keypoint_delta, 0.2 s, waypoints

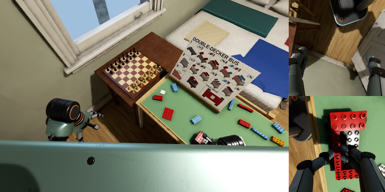R 359 796 78, 4 100 4, 69 -6 72, 9, tips 0 -13 144, 12 13 146, -12 13 146. L -252 620 149, 0 100 0, -38 0 -92, 126, tips 0 75 145, 12 -74 147, -12 -74 147. Base. Camera 862, 0 89 46, 100 0 0

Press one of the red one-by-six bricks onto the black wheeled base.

R503500499504499504492501492t500507497i500494498m500494498 L502500500497500501498500501 B500500501
